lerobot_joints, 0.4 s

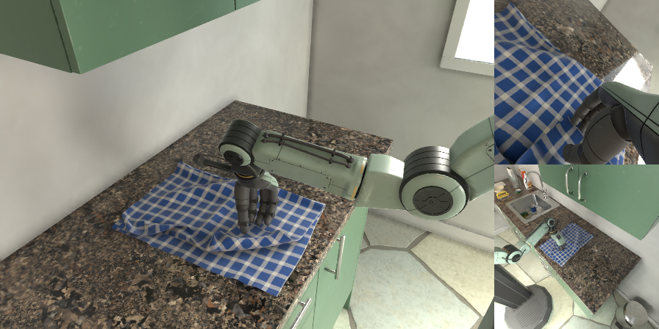R joints -101 34 65 -21 -100 89, 11 611 29, -27 -6 -96, 95 14 -28, 36, tips 19 29 149, 27 84 150, 5 84 150, -16 84 145. Torso joints 782. Camera -571 223 681, 68 46 -57, 54 -84 -3
{"j1.pos": -101.5, "j2.pos": 33.9, "j3.pos": 64.8, "j4.pos": -21.0, "j5.pos": -100.3, "j6.pos": 88.9, "grip.pos": 31, "thumb_x.pos": 19.0, "thumb_y.pos": 28.8, "thumb_z.pos": 148.8, "index_x.pos": 26.9, "index_y.pos": 83.6, "index_z.pos": 150.3, "middle_x.pos": 5.2, "middle_y.pos": 83.6, "middle_z.pos": 149.9, "ring_x.pos": -16.4, "ring_y.pos": 84.4, "ring_z.pos": 145.3, "t1.pos": 781.6}

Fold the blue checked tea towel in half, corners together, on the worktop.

{"j1.pos": -100.9, "j2.pos": 31.8, "j3.pos": 69.7, "j4.pos": -16.3, "j5.pos": -101.3, "j6.pos": 82.9, "grip.pos": 36, "thumb_x.pos": 19.0, "thumb_y.pos": 25.5, "thumb_z.pos": 148.8, "index_x.pos": 27.5, "index_y.pos": 86.2, "index_z.pos": 150.2, "middle_x.pos": 5.2, "middle_y.pos": 87.7, "middle_z.pos": 149.9, "ring_x.pos": -16.3, "ring_y.pos": 87.2, "ring_z.pos": 145.3, "t1.pos": 781.6}
